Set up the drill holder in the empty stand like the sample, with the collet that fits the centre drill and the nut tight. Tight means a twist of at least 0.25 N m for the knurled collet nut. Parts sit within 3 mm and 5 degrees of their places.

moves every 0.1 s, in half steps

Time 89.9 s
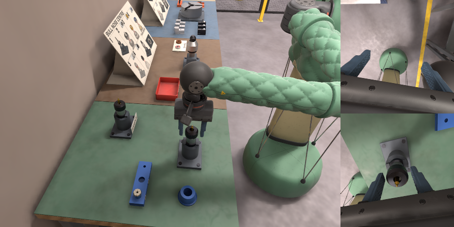C543 R513643378502600498400502501056e639604375 L667599347499600501407499537110e791568338

R501498504500398500500
R499498504500398500500
R498498502500398500500
R498498502500398500500
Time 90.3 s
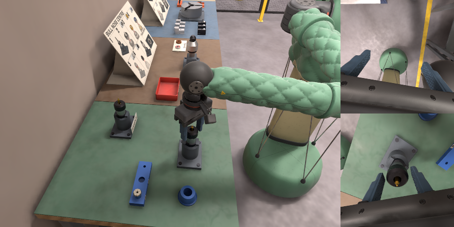C543 R512643377503600501427502432056e639604375 L667599347499600501407499537110e791568338

R498498502500400500500
R499498504500398500500
R499498504500398500500
R498498502500398500500e496506501
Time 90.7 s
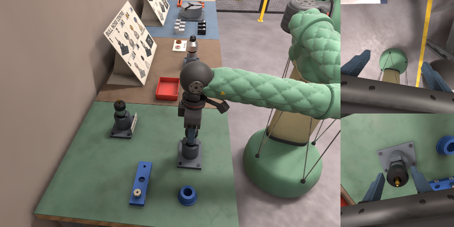C543 R513643376502600503495503400056e639606375 L667599347499600501407499537110e791568338

R498498502500398500500
R498498502500398500500
R498498502500400500500
R498498502500400500500
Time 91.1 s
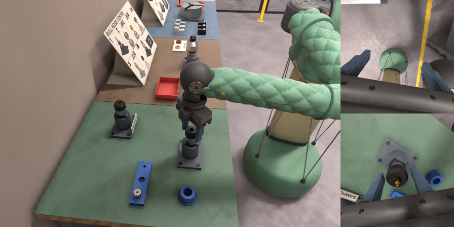C543 R514643375499600503566503425056e639606375 L667599347499600501407499537110e791568338

R501498504500396500500
R501498504500398500500
R498498502500398498500
R498500502500398498500
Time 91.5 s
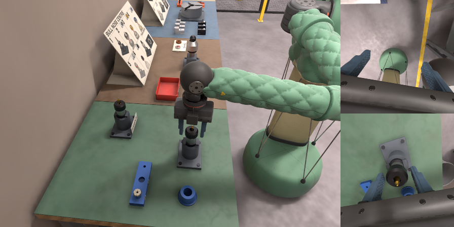C543 R515643375498600502600502492056e638608376 L667599347499600501407499537110e791568338

R499500504500398500500e496508501
R499498504500398500500
R500496502500402500500
R498498502500408500500
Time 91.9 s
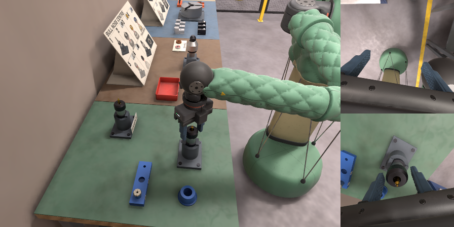C543 R516643376497600500578503562056e638609376 L667599347499600501407499537110e791568338

R499498504500416500500
R499496504500434500500
R498498502500454500500
R498498502500476500500
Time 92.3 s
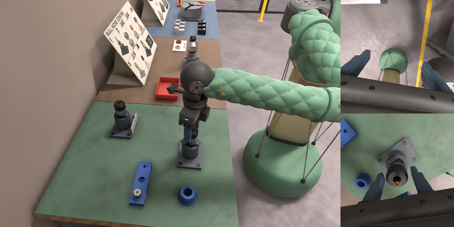C543 R516643377497600499544503590056e638610376 L667599347499600501407499537110e791568338

hold
hold
R498498502500500498460
R498498502500500498460
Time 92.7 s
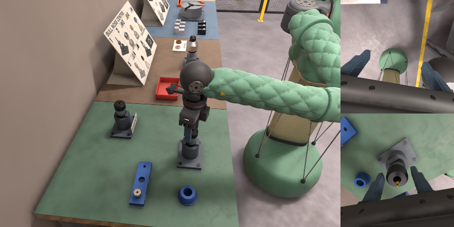C543 R516643377497600499543502590055e638610376 L667599347499600501407499537110e791568338

R498498502500500500460
R501498504500500500460
R500498502500500500490
R500498502500500500490
R498498502500500500490
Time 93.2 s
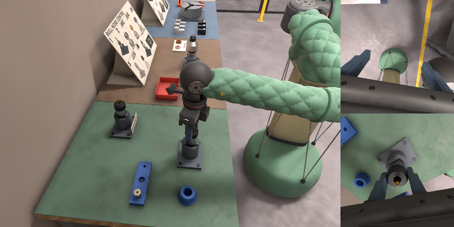C543 R516643377497600499543502590041e638610376 L667599347499600501407499537110e791568338

hold
hold
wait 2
R499500504500512500500
R499502504500528500500
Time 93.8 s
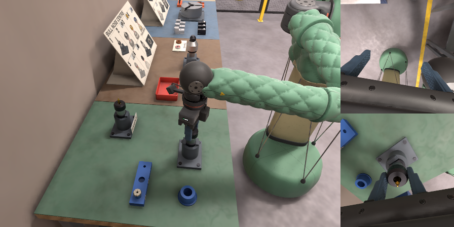C543 R516643377497600499549502587041e638610376 L667599347499600501407499537110e791568338

R500502502500542500500
R500502502500556500500
R500502502500570500500
R500502502500584500500
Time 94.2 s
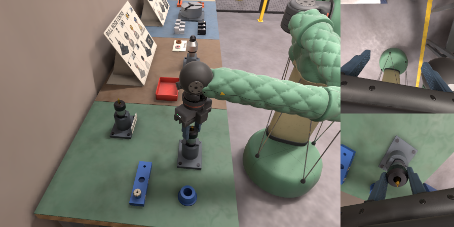C543 R516643376497600500582502557041e638609376 L667599347499600501407499537110e791568338

R500502502500590500500
R498502502500590500500
R498502502500590500500
R498500502500592500500
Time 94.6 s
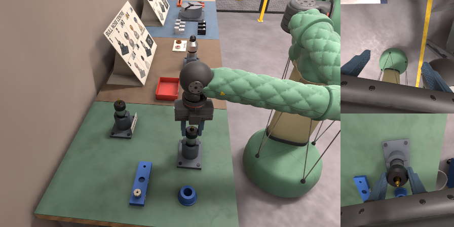C543 R515643375498600502600502492041e638608376 L667599347499600501407499537110e791568338

R498500502500592500500
R500502502500590502500
R500502502500590502500
R498502502500590500500
